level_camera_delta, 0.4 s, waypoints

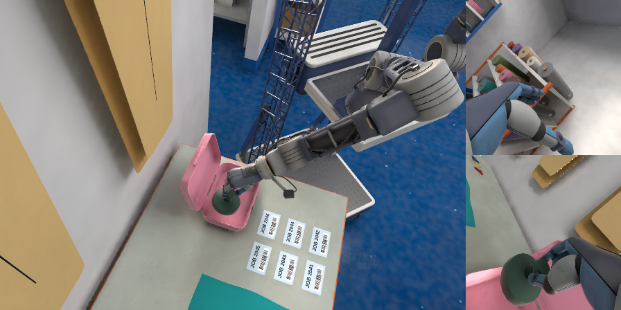R 66 822 452, -35 93 -10, -90 -36 -23, 9, tips 12 23 104, 13 51 105, 6 38 53, -8 36 47. L 792 386 398, -53 -15 -84, -85 11 52, 81, tips 13 10 103, 18 -89 104, 3 -89 105, -11 -90 102. Camera 953, 7 81 58, 100 -9 0

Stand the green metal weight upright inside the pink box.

R519512553501506499491t507540477i509462474m500500500r500500500 L500500500500500500500
